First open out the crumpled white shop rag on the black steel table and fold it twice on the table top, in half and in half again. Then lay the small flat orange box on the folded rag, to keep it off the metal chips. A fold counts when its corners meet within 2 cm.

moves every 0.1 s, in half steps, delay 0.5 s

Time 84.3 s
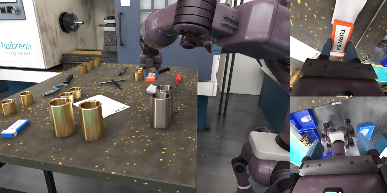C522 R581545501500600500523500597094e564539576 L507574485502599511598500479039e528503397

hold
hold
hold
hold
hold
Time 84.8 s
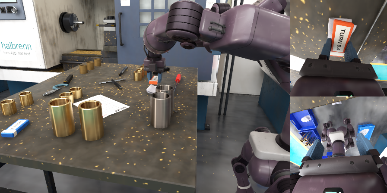C522 R581545501500600500523500597094e564539576 L510579494504599512596500472039e526507408

L502498498
hold
hold
hold
L500514500
L500528498
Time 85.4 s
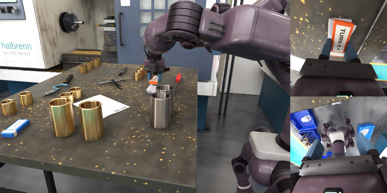C522 R581545501500600500523500597094e564539576 L510579493504599512596500472039e526506407

L500536498
L498532500
L500526500
L500520500
L500518500
L500516500
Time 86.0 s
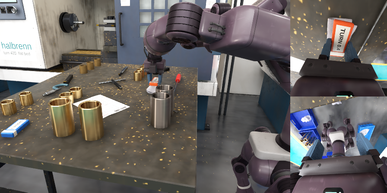C522 R581545501500600500523500597094e564539576 L510583493504599512596500472039e525509408

L500510498
hold
hold
hold
L500502500500500500515
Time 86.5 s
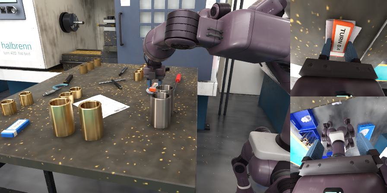C522 R581545501500600500523500597094e564539576 L510590493504599512596500472039e525513409

hold
hold
hold
hold
hold
hold
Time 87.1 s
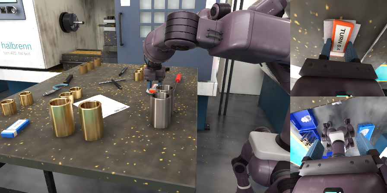C522 R581545501500600500523500597094e564539576 L510590493503599512596500472049e525513408

L500478500e504482499
L500456500500500500540e505470497
L499440496e508466490
L501442485496500501500e509468484
L500432469494498501500e513460473
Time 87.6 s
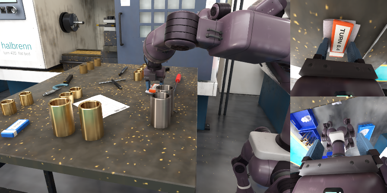C522 R581545501500600500523500597094e564539576 L510590493504599512596500472054e525513408

L501422457490494502500e517452464
L499414447488494502500e520448461
L499418447488494502500e522452461
L499432455490496502500e520462467
L499448467492496502500
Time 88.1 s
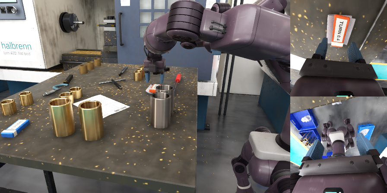C522 R581546501500600500523500597094e564539576 L510576490503600510596500472072e527504404

L500472482
L499490494
hold
hold
hold
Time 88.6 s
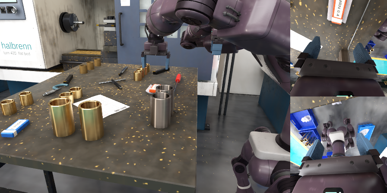C522 R581545501500600500523500597094e564539576 L510556477500600501597501478094e532493395

hold
hold
hold
L500500502
hold
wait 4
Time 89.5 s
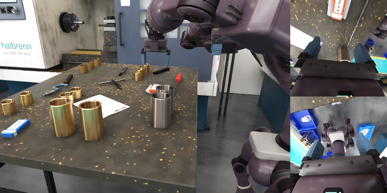C522 R581545501500600500523500597094e564539576 L510555477500600500597500478094e532492395

hold
hold
hold
hold
hold
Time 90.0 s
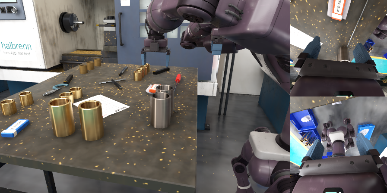C522 R581545501500600500523500597094e564539576 L510555477500600500597500477094e532492395

hold
hold
hold
hold
hold
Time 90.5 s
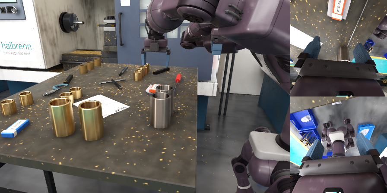C522 R581545501500600500523500597094e564539576 L510555477500600500597500477094e532492395

done
